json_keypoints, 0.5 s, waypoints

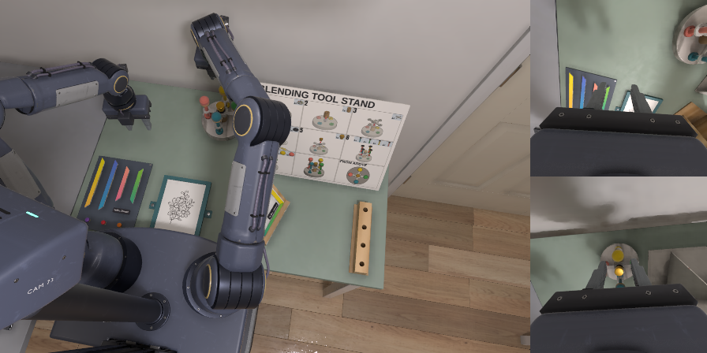R 641 -37 194, 17 0 -99, 1 -100 0, 44. L 452 167 168, 0 0 -100, 19 -98 0, 44. Base. Camera -9 -276 1105, 36 6 -93, 17 -99 0
{"right": {"points": [620.7, -37.6, 312.3, 640.6, -5.1, 194.1, 641.1, -69.1, 193.9]}, "left": {"points": [452.2, 167.7, 287.8, 457.8, 135.7, 167.9, 445.8, 198.7, 167.7]}, "base": [0.0, 0.0, 0.000]}

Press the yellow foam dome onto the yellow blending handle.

{"right": {"points": [545.7, -44.6, 362.0, 565.4, -12.1, 243.8, 565.9, -76.1, 243.6]}, "left": {"points": [452.1, 167.7, 287.8, 457.7, 135.8, 167.8, 445.7, 198.8, 167.7]}, "base": [0.2, 0.1, 0.000]}
